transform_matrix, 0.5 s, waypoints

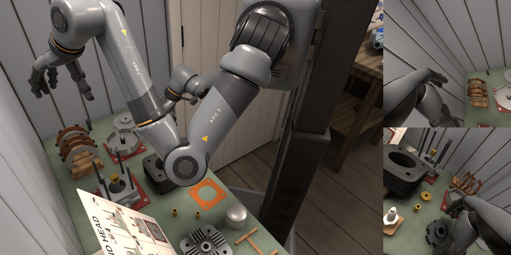R 380 71 50, 0 -1 -100, 78 63 -1, 78, tips 17 0 123, 28 93 125, 6 94 125, -13 40 67. L 505 313 366, 0 0 -100, -99 11 0, 96, tips 17 13 122, 29 -106 123, 6 -107 125, -18 -107 121. Base. Camera 69 783 743, 20 -72 -66, -97 -25 -2
right matrix: -0.628 0.778 -0.003 0.380 0.778 0.628 -0.005 0.071 -0.002 -0.005 -1.000 0.050; gripper: 0.078; thumb: 0.017 0.000 0.123; index: 0.028 0.093 0.125; middle: 0.006 0.094 0.125; ring: -0.013 0.040 0.067
left matrix: -0.108 -0.994 0.000 0.505 -0.994 0.108 0.001 0.313 -0.001 0.000 -1.000 0.366; gripper: 0.096; thumb: 0.017 0.013 0.122; index: 0.029 -0.106 0.123; middle: 0.006 -0.107 0.125; ring: -0.018 -0.107 0.121
base: 0.000 0.000 0.000

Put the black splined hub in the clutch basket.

right matrix: -0.628 0.778 -0.003 0.381 0.778 0.628 -0.004 0.071 -0.002 -0.004 -1.000 0.017; gripper: 0.077
